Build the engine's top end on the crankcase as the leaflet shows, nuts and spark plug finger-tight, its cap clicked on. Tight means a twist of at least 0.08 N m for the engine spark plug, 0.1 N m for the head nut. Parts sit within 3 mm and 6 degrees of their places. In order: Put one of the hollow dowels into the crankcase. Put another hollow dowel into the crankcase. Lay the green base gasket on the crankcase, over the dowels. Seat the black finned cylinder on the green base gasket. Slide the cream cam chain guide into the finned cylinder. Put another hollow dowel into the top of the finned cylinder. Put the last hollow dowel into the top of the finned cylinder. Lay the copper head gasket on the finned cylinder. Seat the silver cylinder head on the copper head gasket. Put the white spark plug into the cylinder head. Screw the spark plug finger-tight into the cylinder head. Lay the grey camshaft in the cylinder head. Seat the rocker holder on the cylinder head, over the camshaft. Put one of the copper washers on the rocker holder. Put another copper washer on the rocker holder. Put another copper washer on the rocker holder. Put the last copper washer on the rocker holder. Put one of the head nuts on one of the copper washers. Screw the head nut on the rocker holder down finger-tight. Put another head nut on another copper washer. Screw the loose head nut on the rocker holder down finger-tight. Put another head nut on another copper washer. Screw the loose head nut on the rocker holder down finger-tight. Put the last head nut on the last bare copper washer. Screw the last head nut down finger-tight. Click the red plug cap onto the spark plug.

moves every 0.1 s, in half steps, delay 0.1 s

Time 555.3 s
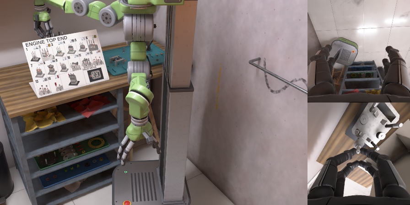C532 R341688725501600500593499462005t518489647i518509646m482506645r482495646e410632691 L491712493500600500411500453126t518574647i518426647m482426647r482574647e488665568

R491498514500616500500e490486509
R495498516502616500500e490492509 Le500498500
R499498516502614500500e494494510 Le500496500
R503498516500614502500e497494510
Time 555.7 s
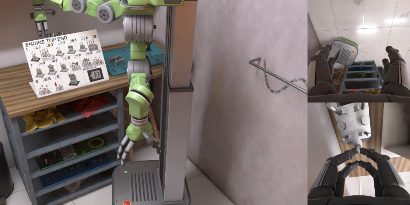C532 R338689727500600500533500406004t518489646i518509646m482506645r482495646e408630693 L491712493500600500412500453126t518574647i518426647m482426647r482574647e488665568

R507498516500616502500e499498510 Le500496500
R511498517500616500500e502500508
R511498511500586500500
R508498504500540500500
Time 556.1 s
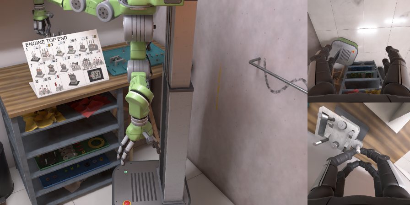C532 R339688731500600500452500413004t518489646i518509646m482506645r482495646e408629696 L491712493500600500412500453126t518574647i518426647m482426647r482574647e488664569

hold
hold
Rt501511495i499483492m500486493r500514492
Rt500503499i500495498m500496498r500504498
Rt500499500i500501500m500501500r500499500
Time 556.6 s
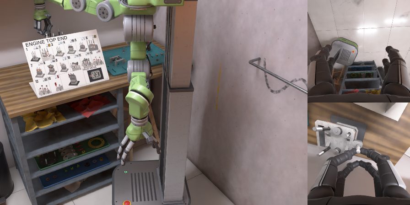C532 R339688732500600500437500422005t518489646i518510646m482506645r482495646e408628696 L491712493500600500411500453126t518574647i518426647m482426647r482574647e488664569

Rt500498500i500501500m500501500r500499500
Rt500498500i500501500m500502500r500499500
Rt500498500i500501500m500502500r500498500
Rt500497500i500503500m500503500r500497500
Rt500498500i500503499m500503500
